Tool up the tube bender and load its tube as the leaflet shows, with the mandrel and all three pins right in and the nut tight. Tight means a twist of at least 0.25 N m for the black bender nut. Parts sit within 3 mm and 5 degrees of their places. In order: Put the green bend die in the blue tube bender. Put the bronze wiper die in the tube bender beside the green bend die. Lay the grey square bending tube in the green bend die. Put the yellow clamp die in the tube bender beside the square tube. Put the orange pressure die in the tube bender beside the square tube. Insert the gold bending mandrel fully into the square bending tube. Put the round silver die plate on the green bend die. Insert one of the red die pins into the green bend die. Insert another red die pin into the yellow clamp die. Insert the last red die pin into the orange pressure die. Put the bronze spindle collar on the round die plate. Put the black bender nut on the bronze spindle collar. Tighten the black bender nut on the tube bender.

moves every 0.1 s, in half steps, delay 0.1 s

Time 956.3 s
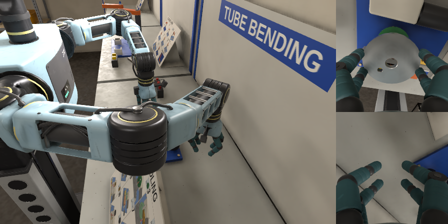C538 R536629372500600500406500534032t518476631i519524631m481524631r481476631e490558312 L483633427499600501538501408086t519550631i519448631m481448632r481551632e451561494

L498500498498502498500
hold
hold
hold
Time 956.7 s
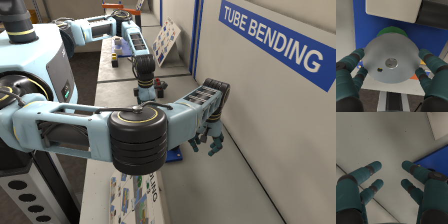C538 R536629372500600500406500534032t518476631i519524631m481524631r481476631e490558312 L483634426500600500536500407086t519550631i519448631m481448632r481551632e451562494

L498498500
L498502500
L498512500500500498500
L498522498i501537498m501537498r501465497
L498530498
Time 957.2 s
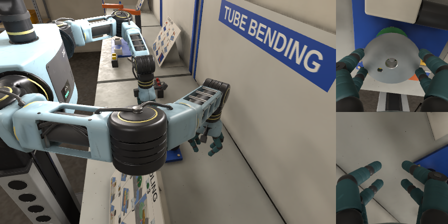C538 R536629372500600500406500535032t518476631i519524631m481524631r481476631e490558312 L483635426500600500536500407086t519550631i519448631m481448632r481551632e451562494

L498536500
L498540500
L498542500
L496542499
